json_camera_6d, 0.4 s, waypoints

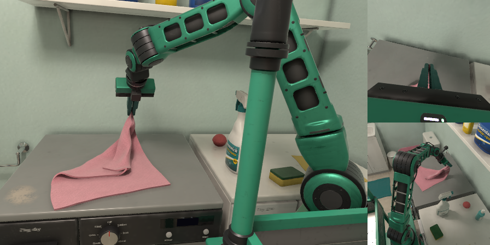R -201 -42 1043, -25 55 80, 95 -2 31, 5. Camera 1266, 7 -96 -28
{"arm": {"position": [-0.201, -0.042, 1.043], "rotation": [-0.182, -0.836, 0.517, 0.951, -0.017, 0.307], "gripper": 0.005}}

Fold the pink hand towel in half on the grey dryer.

{"arm": {"position": [-0.215, -0.023, 1.084], "rotation": [-0.123, -0.754, 0.646, 0.977, 0.022, 0.212], "gripper": 0.003}}
